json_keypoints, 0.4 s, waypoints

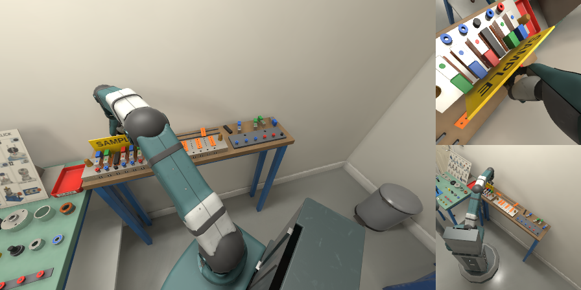R 686 -128 73, -11 -55 -83, 55 66 -51, 0, tips 33 78 95, 29 111 121, 5 41 64. Base. Head -53 44. Camera -11 108 600, 43 -57 -69, -80 -60 0
{"arm": {"points": [699.5, -62.8, 173.0, 680.2, -134.9, 78.5, 691.3, -121.7, 68.4], "thumb": [32.8, 78.0, 94.6], "index": [28.6, 111.1, 120.8], "middle": [5.1, 40.6, 64.3]}, "base": [0.0, 0.0, 0.000], "head": [-0.924, 0.768]}

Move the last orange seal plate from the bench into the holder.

{"arm": {"points": [680.0, -96.7, 169.9, 656.3, -168.3, 76.0, 668.0, -155.7, 65.6], "thumb": [32.8, 77.8, 95.3], "index": [29.8, 107.3, 122.3], "middle": [5.1, 40.6, 64.2]}}
